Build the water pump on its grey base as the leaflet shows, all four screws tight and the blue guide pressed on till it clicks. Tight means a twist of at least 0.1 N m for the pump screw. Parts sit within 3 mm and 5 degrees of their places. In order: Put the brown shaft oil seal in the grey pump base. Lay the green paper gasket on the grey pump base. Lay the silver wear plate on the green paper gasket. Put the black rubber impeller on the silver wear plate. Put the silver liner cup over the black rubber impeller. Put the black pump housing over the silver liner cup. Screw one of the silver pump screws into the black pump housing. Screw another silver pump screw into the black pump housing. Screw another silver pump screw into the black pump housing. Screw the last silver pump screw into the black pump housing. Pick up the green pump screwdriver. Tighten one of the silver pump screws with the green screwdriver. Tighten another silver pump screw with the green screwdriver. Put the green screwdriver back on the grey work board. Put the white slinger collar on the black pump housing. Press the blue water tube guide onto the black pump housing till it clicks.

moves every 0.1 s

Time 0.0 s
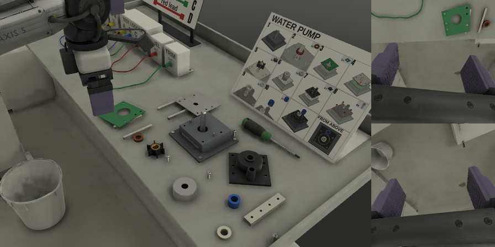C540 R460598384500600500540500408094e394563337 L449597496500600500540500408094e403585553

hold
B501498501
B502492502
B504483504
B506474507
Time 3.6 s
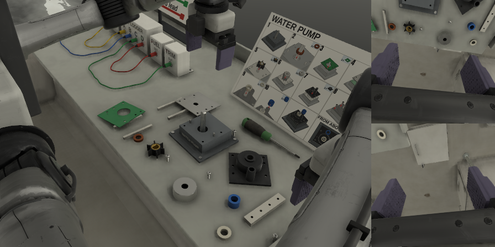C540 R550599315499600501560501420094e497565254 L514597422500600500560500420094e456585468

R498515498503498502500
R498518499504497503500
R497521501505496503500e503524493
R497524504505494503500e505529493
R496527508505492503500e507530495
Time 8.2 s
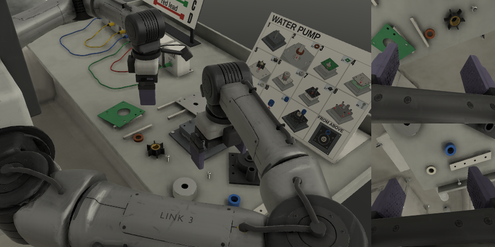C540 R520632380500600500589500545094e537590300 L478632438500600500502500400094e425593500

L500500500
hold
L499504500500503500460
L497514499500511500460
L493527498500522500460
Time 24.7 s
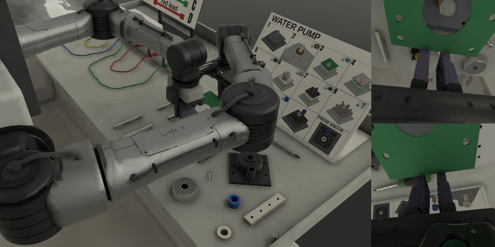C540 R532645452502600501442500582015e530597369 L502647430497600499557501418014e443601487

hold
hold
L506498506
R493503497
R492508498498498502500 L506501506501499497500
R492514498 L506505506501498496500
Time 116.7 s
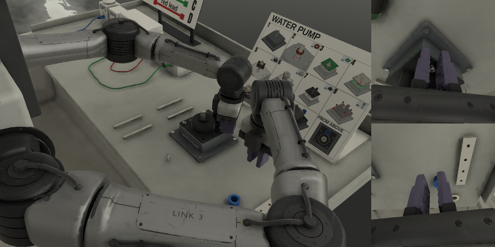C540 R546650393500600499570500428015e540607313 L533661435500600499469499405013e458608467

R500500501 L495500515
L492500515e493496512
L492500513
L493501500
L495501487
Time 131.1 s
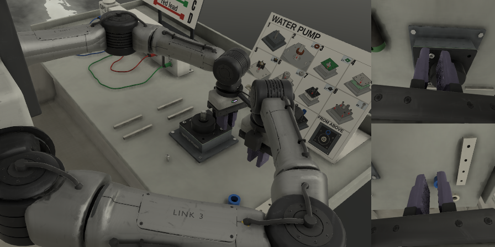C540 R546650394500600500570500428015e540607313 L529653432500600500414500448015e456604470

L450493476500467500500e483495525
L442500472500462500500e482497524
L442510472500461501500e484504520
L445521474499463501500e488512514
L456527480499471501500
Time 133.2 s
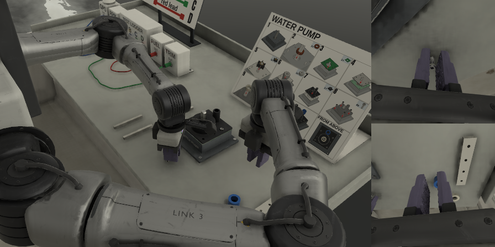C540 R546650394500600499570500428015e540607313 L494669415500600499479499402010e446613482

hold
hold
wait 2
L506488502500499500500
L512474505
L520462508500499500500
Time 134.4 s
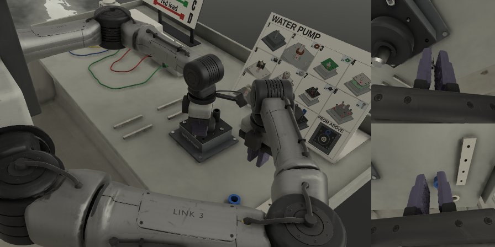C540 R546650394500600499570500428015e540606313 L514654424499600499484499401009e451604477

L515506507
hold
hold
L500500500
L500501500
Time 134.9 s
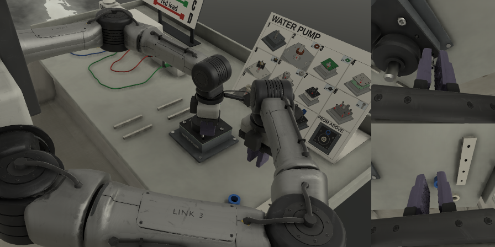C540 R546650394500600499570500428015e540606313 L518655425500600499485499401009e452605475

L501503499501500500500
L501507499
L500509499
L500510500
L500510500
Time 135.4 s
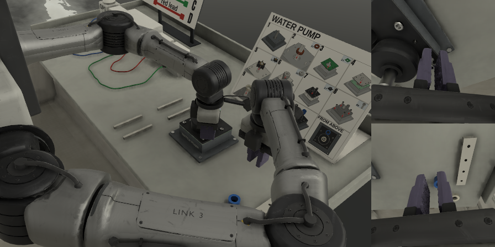C540 R546650394500600499570500428015e540606313 L518659425500600500485500401009e453606475

L500511499500503500500
L499507498500521500500
L498503497500540500500
L497502496500550500500e502496499
L497502497500552500500
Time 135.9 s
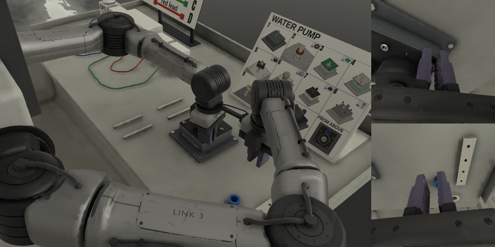C540 R546650394500600499570500428015e540607313 L517661424500600500443500418009e453607474

L496502497501552500500
L496502498500552500500
L495502499500552500500
L495502500500549500500e498497503
L497502501500532500500
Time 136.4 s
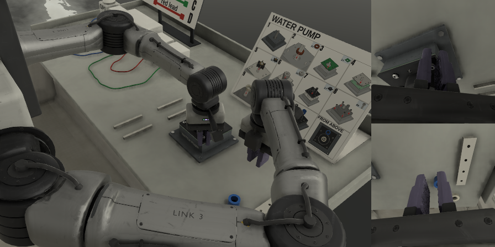C540 R546650394500600500570500428015e540607313 L515661423500600500400500502009e453606475

L499502501500513500500
hold
hold
L501501501500500500514
L500501500
L498502499
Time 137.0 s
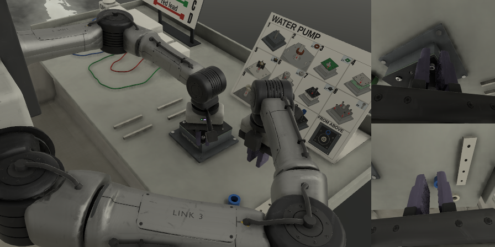C540 R546650394500600499570500428015e540607313 L515661423500600500400500507017e453606475

L495502498
L494501497500500500489
L497501497
L506499499
L511497501
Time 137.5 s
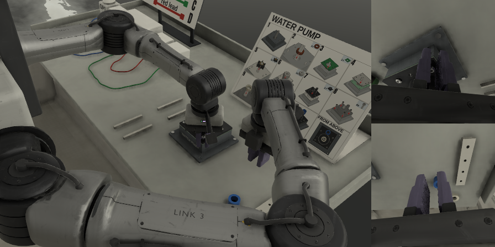C540 R546650394500600499570500428015e540607313 L515661422500600500400500507011e453606475

L509497504
L508497508
L508497511
L507497511
L500499507
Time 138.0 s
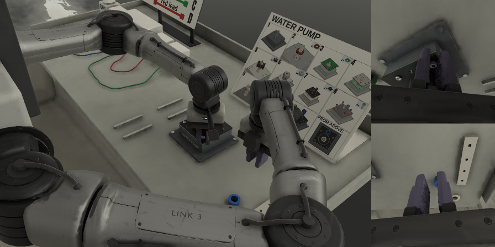C540 R545650394500600499570500428015e540607313 L515661425499600500400499506012e453606475

L493501503
L492501498
L493502493
L493502489
L495501489
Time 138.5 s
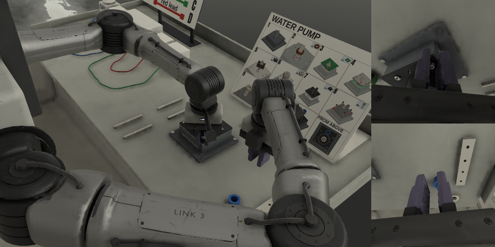C540 R546649394500600500570500428015e540607313 L514661423502600500400502507013e452607476

L501500492500500502500
L508498497
L509497503
L508497508
L508497511
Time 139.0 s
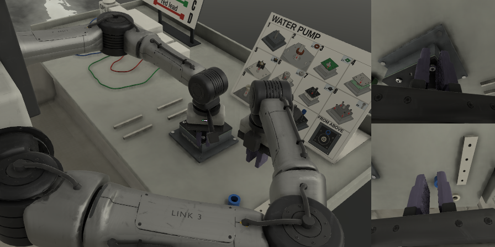C540 R545650394500600499570500428015e540607313 L515661423498600500400498506013e453607474

L506497511
L500499507
L493501503
L492502497
L493502493e500498500
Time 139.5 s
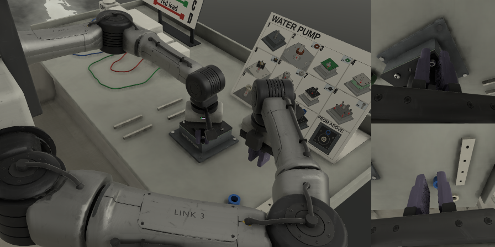C540 R546649394500600500570500428015e540607313 L514661425501600501400501506012e451607477

L493502489e503498496
L495502489e504498495
L501500492
L508498498
L509497503
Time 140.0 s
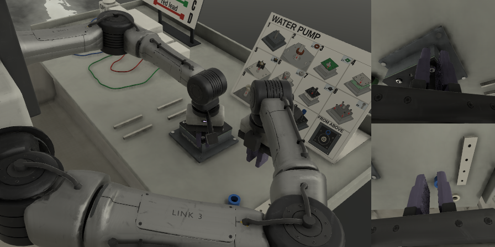C540 R545650394500600499570500428015e540607313 L515662422499600500400499507012e453606474

L508497507
L508497511
L507498513
L500500508
L493501503
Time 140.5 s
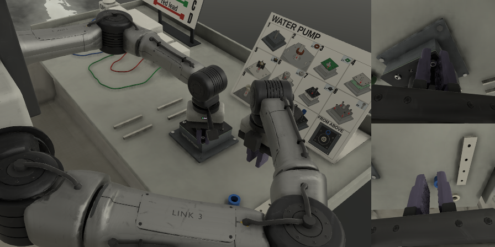C540 R546650394500600499570500428015e540607313 L515661425500600500400500506011e452606476

L492502497
L493502493
L493502490
L495502489
L501500492
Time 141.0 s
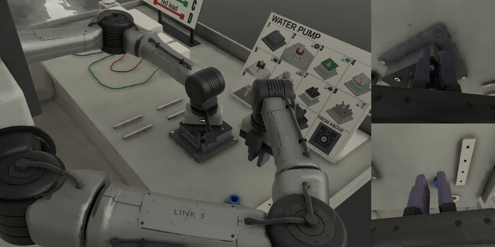C540 R546650394500600500570500428015e540607313 L514662422501600501400501507012e452607476

L508498497
L509497503
L508497507
L508497511
L508497512
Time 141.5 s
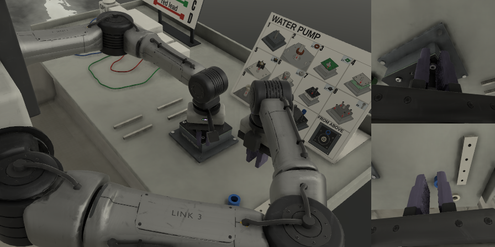C540 R545650394500600499570500428015e540607313 L515661424498600500400498506013e453607475

L508497509
hold
hold
hold
hold
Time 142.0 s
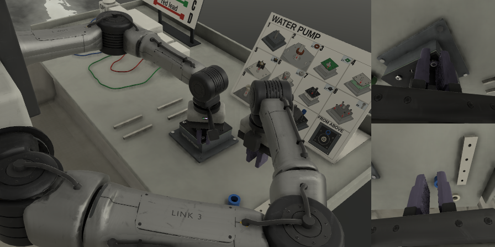C540 R545650394500600499570500428015e540607313 L515661425498600500400498507013e453607475

hold
L507497503
L506498503
L499500502
L492502500
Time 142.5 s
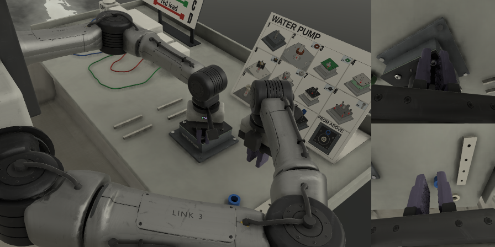C540 R546650394500600499570500428015e540607313 L515661425500600500400500506011e452607476

L492503496
L493503492
L493502489
L494502487
L501500491e505498493
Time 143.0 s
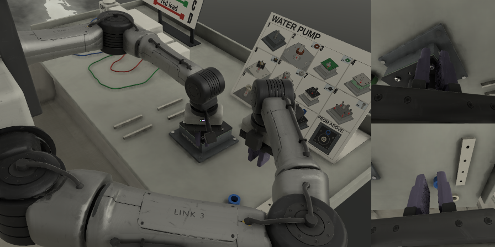C540 R546650394500600500570500428015e540607313 L514662422501600501400501507012e452607476

L508498497e507496491
L509498503e503496496
L509498507
L509498511
L507498513
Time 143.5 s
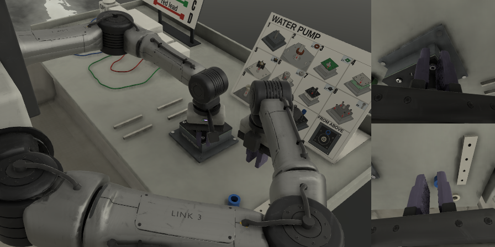C540 R545650394500600499570500428015e540607313 L515661423498600500400498506013e453606474

L500500510
L493502504
L492503496
L492503492
L493503490
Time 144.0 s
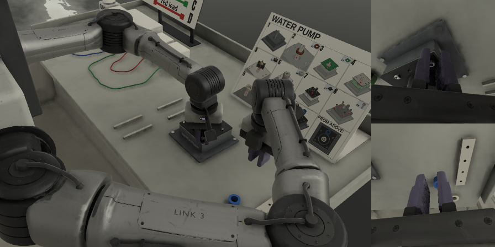C540 R546649394500600500570500428015e540607313 L514661424502600501400502506013e452607477

L494502489
L501500492
L508498496
L509498504
L509498508
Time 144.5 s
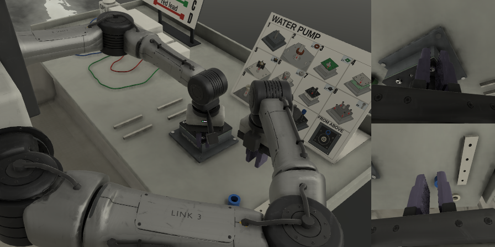C540 R545650394500600499570500428015e540607313 L515661422499600500400499507012e453607474

L509498512
L507498513
L500500510
L493502504
L492503497
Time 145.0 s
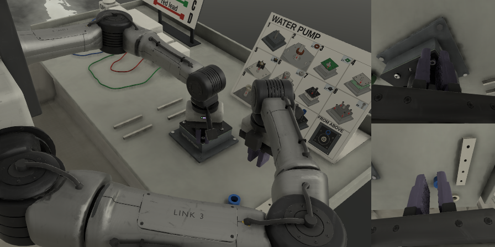C540 R546649394500600500570500428015e540607313 L514661425501600500400501506012e451607477

L492503492
L493503489
L494502488
L501500491
L508498496
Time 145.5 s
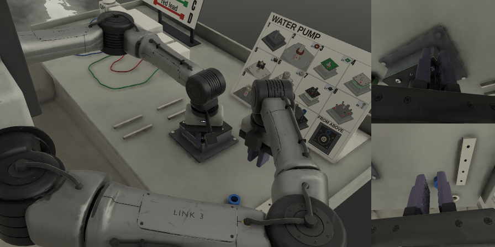C540 R546650394500600499570500428015e540607313 L514662422501600501400501507011e453607475

L509498503
L509498507
L509498511
L507498513e498495504
L500500510
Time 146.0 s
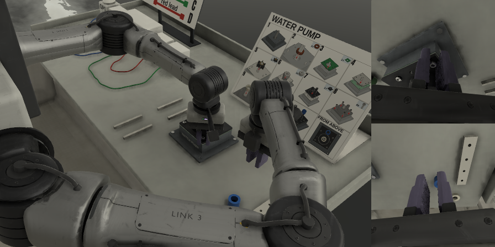C540 R545650394500600499570500428015e540607313 L515661424498600500400498506013e453607475

L493502505
L492502497
L492503492
L493503489
L494502489
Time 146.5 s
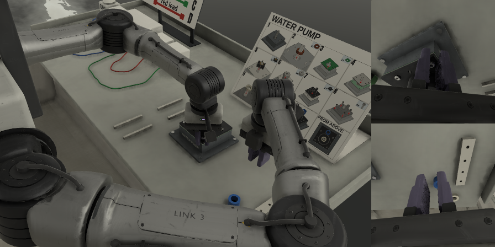C540 R546649394500600500570500428015e540607313 L514662423502600501400502506013e452606476

L501500492
L508498497
L509498503
L509498508
L509498512
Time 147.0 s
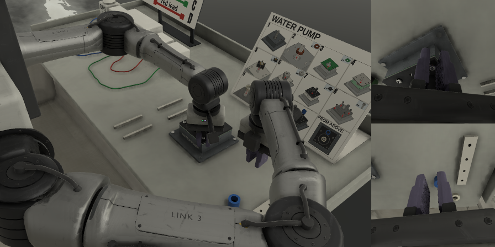C540 R545650394500600499570500428015e540607313 L515661422498600500400498507013e453606474

L508498513
L508498510
hold
hold
hold
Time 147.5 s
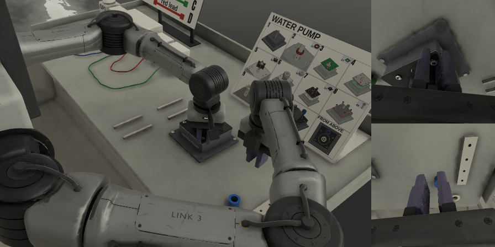C540 R545650394500600499570500428015e540607313 L515661425498600500400498507013e453607475

L499500502
L492502500
L491503497
L493503493
L493503489
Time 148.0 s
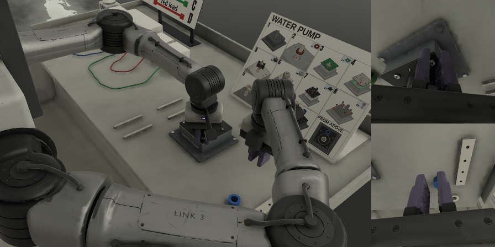C540 R546649394500600500570500428015e540607313 L514661424502600501400501506013e451607477

L494503488
L501501492
L508499498
L509499503
L508498507
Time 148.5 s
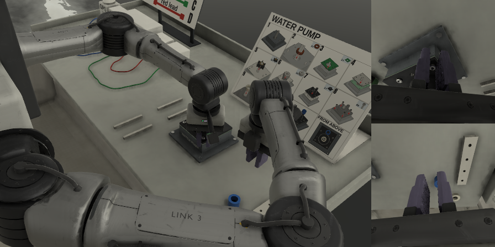C540 R545650394500600499570500428015e540607313 L515661422499600500400499506013e453607474

L508498511
L507499511
L504499507
L500500502500500498505
L499500497500500498503e498497502
